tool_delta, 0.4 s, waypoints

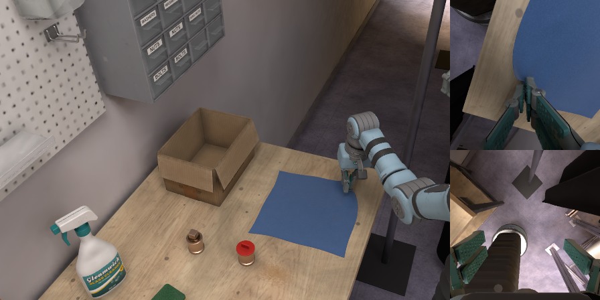R 611 728 1066, 0 100 0, 95 0 30, 120. L 260 910 910, -5 99 14, -100 -5 -1, 2. Camera 1855, -6 64 77, 99 10 0

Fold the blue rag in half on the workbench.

R501500500 L475536479491488533498
